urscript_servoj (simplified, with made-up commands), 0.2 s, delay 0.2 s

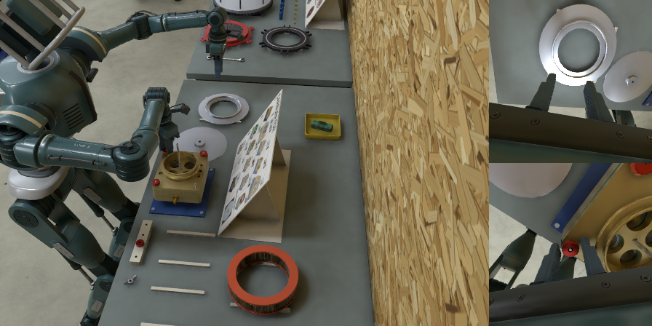R joints 87 7 -94 103 -94 86 -135, 348 54 934, 0 0 -100, 78 -63 0, 32. L joints 57 69 -45 80 87 -100 8, 456 472 973, 0 -18 -98, 2 -98 18, 43. Torso joints 402. Base. Camera 769 -1126 2019, -10 72 -68, 99 12 -1
right: servoj([1.5249, 0.1199, -1.6374, 1.7942, -1.6343, 1.5086, -2.3509])
right: rq_move(181)
left: servoj([0.9966, 1.2130, -0.7861, 1.3994, 1.5149, -1.7478, 0.1407])
left: rq_move(154)
set_torso([0.402])
set_base([0.000, 0.000, 0.0000])

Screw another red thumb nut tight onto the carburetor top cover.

right: servoj([1.5338, 0.1175, -1.6459, 1.7925, -1.6267, 1.5028, -2.8052])
set_base([0.000, 0.000, 0.0001])
